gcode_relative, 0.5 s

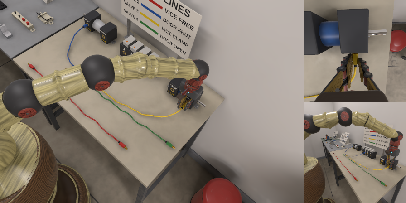R 534 -645 57, 0 0 -100, -42 -91 0, 15. Base. Camera -144 -573 1115, 52 6 -85, 28 -95 10

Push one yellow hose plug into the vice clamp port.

G91 G1 X3.5 Y-1.8 Z0.5 A0.0 B0.0 C0.0 S0.5
